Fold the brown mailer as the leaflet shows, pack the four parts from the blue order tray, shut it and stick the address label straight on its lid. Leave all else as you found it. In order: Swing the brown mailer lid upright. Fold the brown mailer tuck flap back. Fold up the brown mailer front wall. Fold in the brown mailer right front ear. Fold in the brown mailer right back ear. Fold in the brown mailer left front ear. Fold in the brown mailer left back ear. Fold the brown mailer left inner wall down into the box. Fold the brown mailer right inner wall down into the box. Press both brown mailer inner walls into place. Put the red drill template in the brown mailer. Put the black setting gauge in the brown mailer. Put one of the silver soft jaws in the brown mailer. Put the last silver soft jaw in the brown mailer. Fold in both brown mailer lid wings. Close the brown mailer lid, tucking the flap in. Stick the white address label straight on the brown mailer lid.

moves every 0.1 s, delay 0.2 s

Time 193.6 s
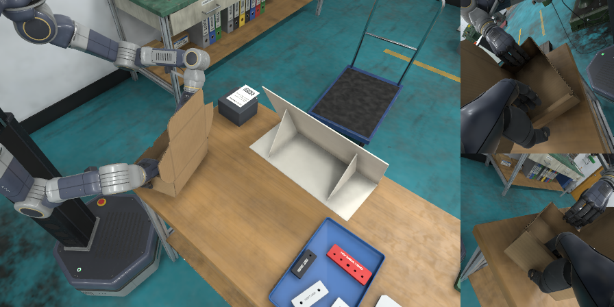C552 R443692376507600500524498597003t517539623i522557626m505556625r488555621l473553609e370676355 L468689428507600496541501591040t515480624i521425626m504425625r488424621l472422609e412652486

L497523496t500494500i500503500m500502500e497504498
Rt498531484r500499500l501499499 L498514498t499504501i500498500
Li500498500m500501500
hold
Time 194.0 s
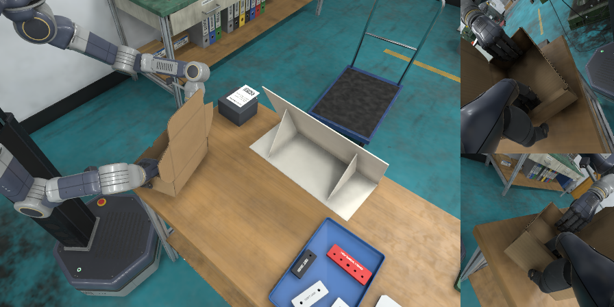C552 R443692376507600500524498597003t517539623i522557626m505556625r488555621l473553609e370676355 L468699427507600496541500591030t515474624i521430625m504427625r488427621l472425609e410655485

L499499500
Lt500496500i500504500m500504500r500504500l500504500
Li500510500m500510500r500511500l500505500
Rt498530485i497474487m500490495r500497499l501499500 L498499499t500495500i500504500m500505500r500505500l500505500
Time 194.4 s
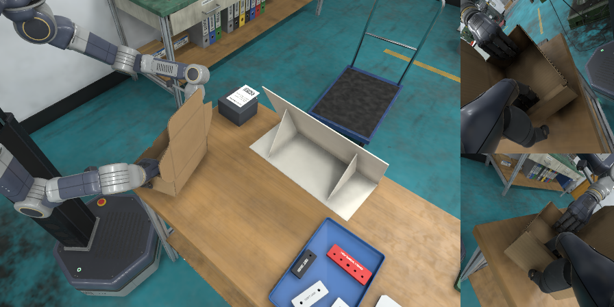C552 R443692376507600500524498597003t517539623i522557626m505556625r488555621l473554609e370676355 L468699427507600496541501591034t515477624i521429625m504429625r488427621l472426609e410655485

Lt500496500i500505500m500505500r500505500l500505500
Lt500496500i500505500m500505500r500505500l500505500
Lt500496500i500505500r500505500l500505500
Lt500496500i500505500m500505500r500505500l500505500
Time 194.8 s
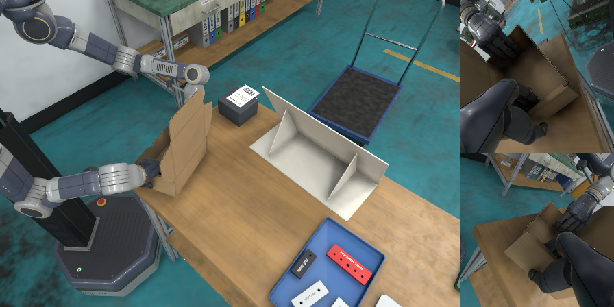C552 R443692376507600500524498597003t516539623i522557626m504556625r487555621l473555609e370676355 L467699427507600496541501591020t515471624i521436625m504437625r488436622l472433609e410655485

Lt500496500i500505500m500505500r500505500l500505500
Lt500496500i500505500m500505500r500505500l500505500
Lt500496500i500501500m500503500r500505500l500505500
Lt500496500m500500499r500505500l500505500
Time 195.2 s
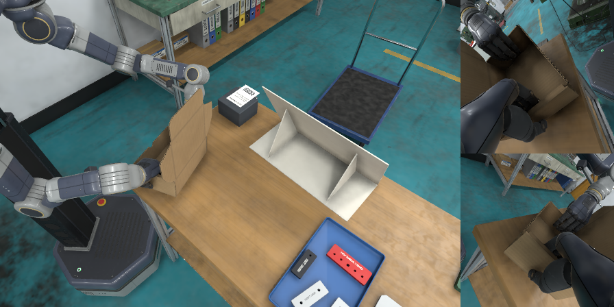C552 R443692376507600500524498597003t516539623i522557626m504556625r487555621l473555609e370676355 L467699426507600496541501591010t515467624i521442626m504442626r488443622l472439609e410655485

Lt500499499i500503499m500502499r500506500l500507500
Lt501486495i499511497m500506498r500502499
Lt503473488i499517493m500509496r501505498
L499500500500500500500t505464482i499520491m501511495r501507497
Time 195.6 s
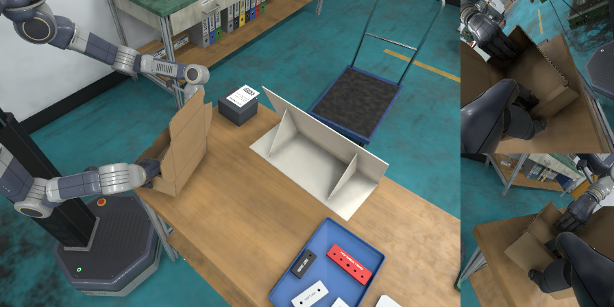C552 R443692376507600500524498597003t516539623i522557626m504556625r487555621l473555609e370676355 L467699426507600496541501591006t515465624i521443626m504444625r487446622l472447609e410655485

Lt504465482m501510495r501506497
Rt497530485l501498499
hold
hold
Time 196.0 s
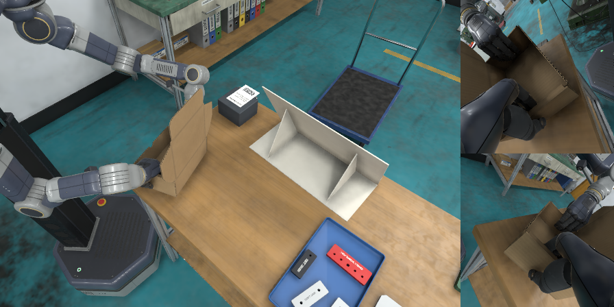C552 R443692376507600500524498597003t516539623i522557626m504556625r487555621l473555609e370676355 L467699426507600496541501591004t515463624i516445625m505445625r488446622l472448609e410655485

R500499498500499500500 L496498500500498500500
R502499496500498500500 L493497500500496500500
R502499494500497499500 L490496499500493500500
R503499492500496499500 L487494498500491500500
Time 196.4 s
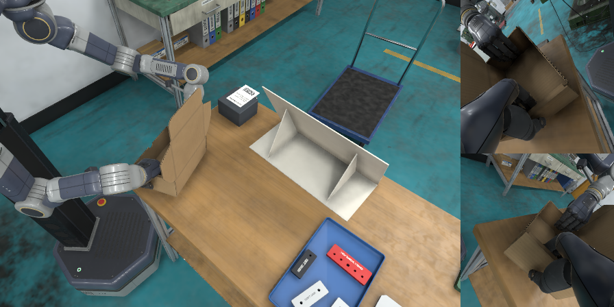C552 R443692375507600500522499598003t516538623i522557626m504556625r487555621l473555609e371676355 L466699427507600496539501592003t515463624i517445625m504445625r488446621l472448609e409656485

R505499490500495500500 L485492497500490500500
R506500489500494500500e515497505 L484491496501489500500i503520491r500505498
R507500489500495499500 L484490495501488500500
R507500490499495500500 L484489494500487500500
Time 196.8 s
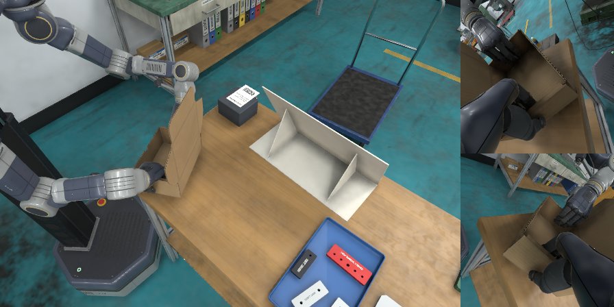C552 R446692371507600500514499599003t515537624i522556625m504556625r487556621l473556609e376675356 L460695425508600497525501597003t515463623i517444625m505445625r488446621l472448609e401661486

R506500491499495500500 L485490494500488500500t502467483i500520491
R505499492500496500500 L488492495500491500500r501506497l501502499
R504499494500497500500t501533484i498478489m501491496r501495498l501497499 L491494497500493500500
R503499496 L493496498500495500500
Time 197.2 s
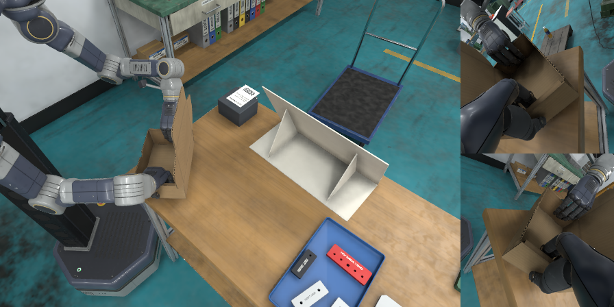C552 R449693367507600500506500600004t513536624i522554625m504555625r487556622l472557609e381674356 L454691423508600499509501600003t516462623i521444625m505444625r487446622l472447609e393665485

R501500498500500500500
hold
R499499499
hold
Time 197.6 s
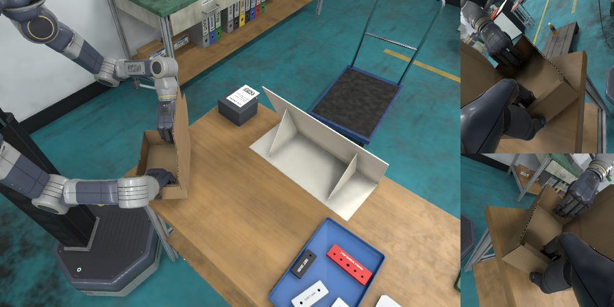C552 R450693366507600500503500600004t512536624i520554625m504556625r487557622l472557609e383673356 L452691422508600499504501600003t516462623i521444626m505444625r487446622l473447609e391666484

B500499501
Rt503533484i500480490l501496499 B498493508
B494481521
Lt501468484i499520491l500502499 B490467535
B488455546
